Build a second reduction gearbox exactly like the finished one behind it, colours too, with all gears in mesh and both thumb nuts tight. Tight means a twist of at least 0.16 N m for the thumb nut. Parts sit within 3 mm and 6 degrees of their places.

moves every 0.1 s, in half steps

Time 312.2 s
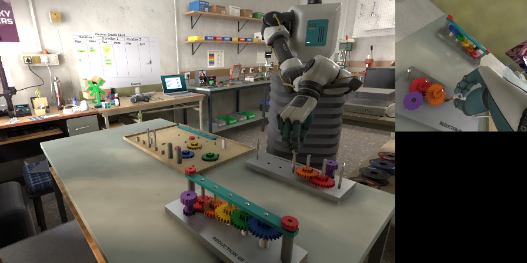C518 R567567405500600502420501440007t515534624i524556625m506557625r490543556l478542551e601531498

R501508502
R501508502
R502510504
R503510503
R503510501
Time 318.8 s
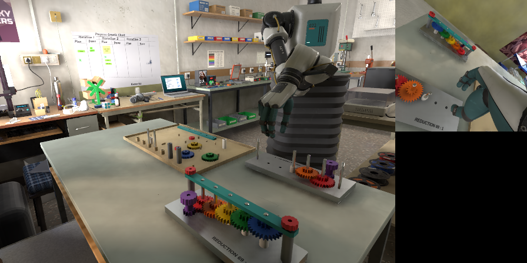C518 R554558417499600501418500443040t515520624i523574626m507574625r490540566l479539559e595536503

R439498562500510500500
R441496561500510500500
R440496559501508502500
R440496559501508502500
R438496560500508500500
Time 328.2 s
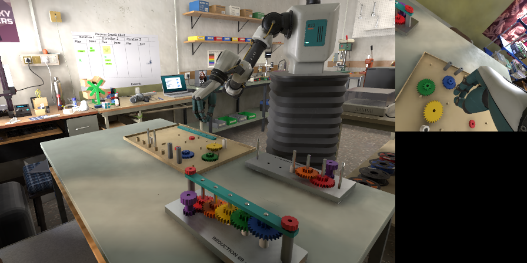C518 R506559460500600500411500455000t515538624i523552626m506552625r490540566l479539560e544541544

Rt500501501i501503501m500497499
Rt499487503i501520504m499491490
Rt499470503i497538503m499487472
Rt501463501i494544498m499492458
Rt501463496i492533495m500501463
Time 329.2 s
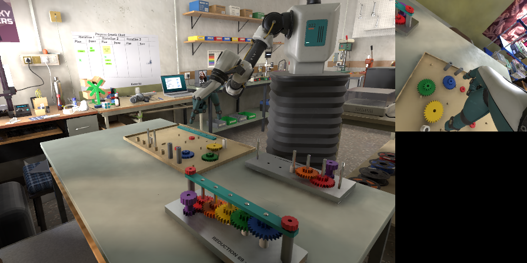C518 R506559460500600500411500455071t515489623i515606624m506543575r490540566l479539560e544541544

Rt500499500
hold
Rt500511502i500493502
Rt500510502i500489502
R504498500t500508501i500492501
R504500500497498499500t500504500i500496500
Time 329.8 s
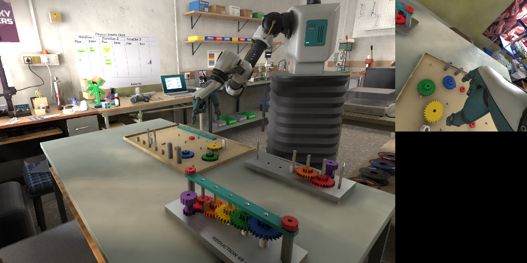C518 R506559460500600500411500455057t515497625i515595626m506543574r490540566l479539560e544541544

R504500500497496497500t500503500i500497500
R505500502496494495500t500501500i500498500
R505500502495494493500t500506501i500493501m500500498r500501499l500500498
R505502502492492492500t499500500i500501500m500500499r500500501l500499500
R505502502492492492500t500504500i500497500r500500499l500500499
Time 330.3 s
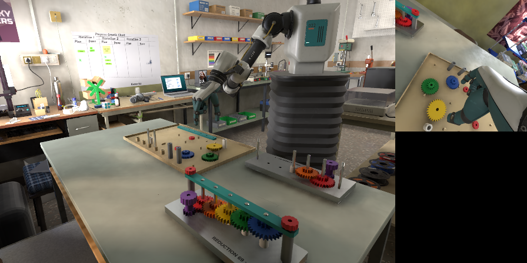C518 R507560460505600496413502450050t515502625i515590626m506544573r490540565l479539559e540539549

R505506502492490490500t500507500i500494500m500500497r500500497l500501498
R507506501491490489500t500509500i500491500r500500497l501501497
R507506501491488489500t500497499i500503499m500500502r500500502l500500501
R508506503488486487500r500500502l500500502
R506508504488486486500m500500503r500500502l500500502
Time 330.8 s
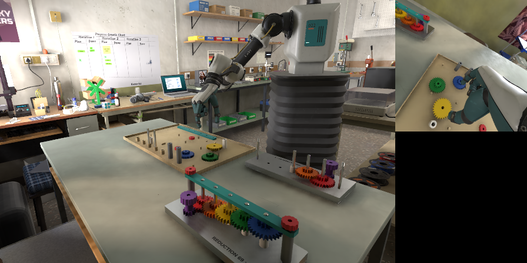C518 R508562460515598489419506442048t515504624i515590625m506543574r490540565l479539559e532532559

R506510504488484486500t500497500r500500501l500500501
R506510504487484484500
R508510503487484484500
R507510501485484485500
R507512501485484485500
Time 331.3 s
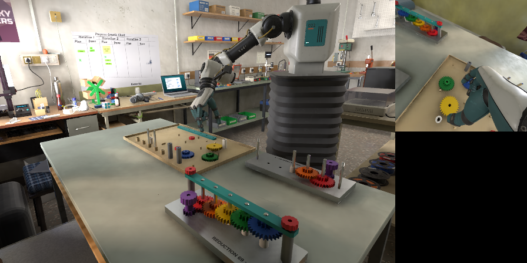C518 R510565461530593481429509430052t515501624i515592625m506543574r490540566l478539559e521518569

R504512500488484486500
R504512498488484486500
R506512498487484484500
R504512500487484484500
R505512502487484484500
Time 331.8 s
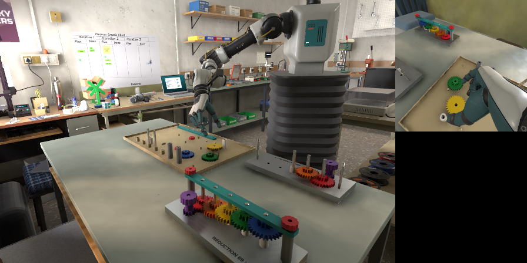C518 R512569461546586476441509420052t515501624i515592625m506543574r490540566l478539559e517511571

R503514503486484486500
R504516505486484486500
R503516503488484486500
R504512500488484486500
R504512498487484484500
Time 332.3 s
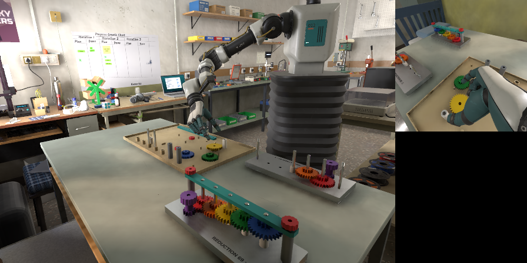C518 R512573461560576474454505411052t515501624i515592625m506543574r490540566l478539559e517511569

R504512500487484484500
R504512500488484486500
R503510501491486489500
R502510499492490490500
R504510500
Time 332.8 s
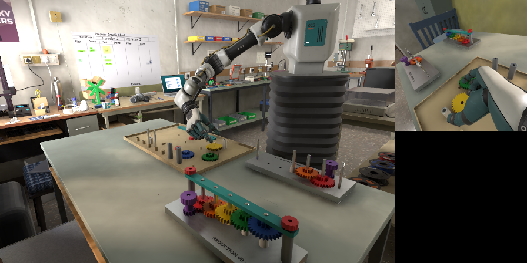C518 R513577461571565475466501406052t515501624i515592625m506543574r490540566l478539559e520517564

R504510500497498499500
R504508500500498500500
R502508499
R502506499
R502504499
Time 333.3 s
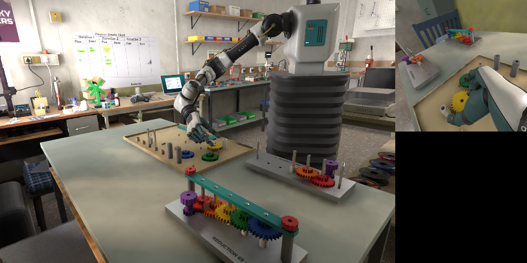C518 R513579461572564475467500406052t515501624i515592625m506543574r490540566l478539559e521520562

R502504499
R502504499
R503502501
R503500501
hold
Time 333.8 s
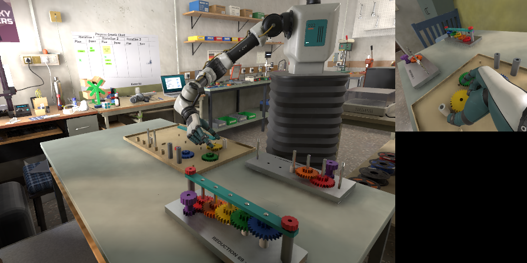C518 R513581461572564475467500406052t515501624i515592625m506543574r490540566l478539559e522521561

hold
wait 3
Rt500503499i500497497
R502498499t500505498i500497500
R500500500t500507501i500492499m500500499r500500499l501500499
R500502500t499500500i500499499m500501500r500501500l501500500
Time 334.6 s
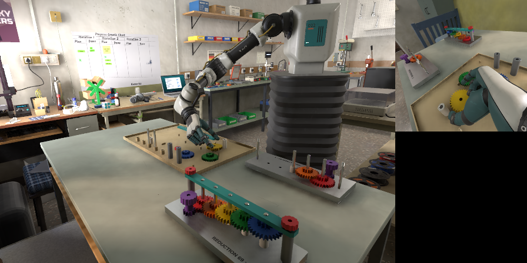C518 R513581461572564475467500405043t515506624i515586624m506544574r490540566l479539559e522521561

R501502502t500500499i499500500m500500501r500501500
R501504502t500503500i500498501m500500499r500500499l500500499
R501508502t500499498i500501499m500499500r500499500l500499500
R500508500t502499498
R502506499m500500501r500500501l500500501
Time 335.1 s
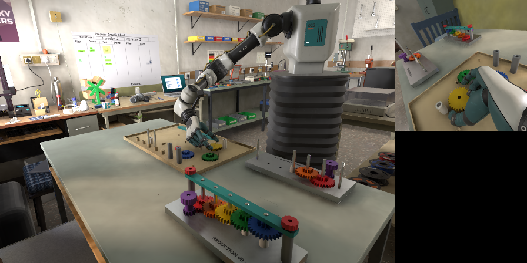C518 R512584461572564475467500406044t516506622i515587622m506543574r490540566l479539559e523522560

R503504501t500499499
R503504501t500500499
R503504501t500501500
R503502501t499500500
hold
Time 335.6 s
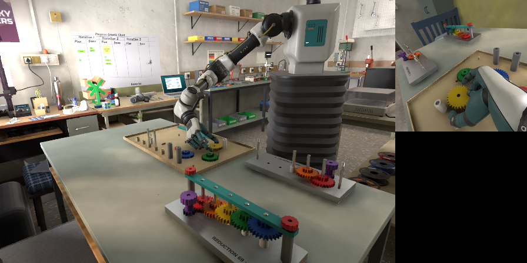C518 R512585462572564475467500406045t516506621i515588622m506543575r490540566l479539560e524524559

hold
Rt499500500
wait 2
Rt500502497i500498496
R502498499t500504499i500497500m500500499
R504500498t500500498i500500499
Rt500500498i500500498
R506500498t499499498
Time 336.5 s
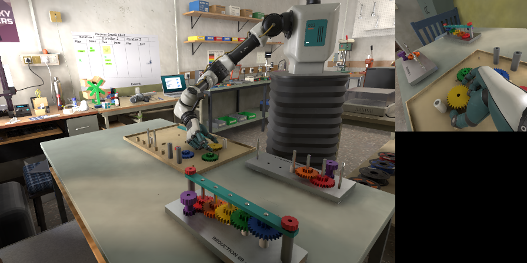C518 R513586461572564475467501406042t515508619i515586620m506543574r490540566l479539560e524524559

Rt500500499m500500501
R504500498
R503496501
R503496501
hold
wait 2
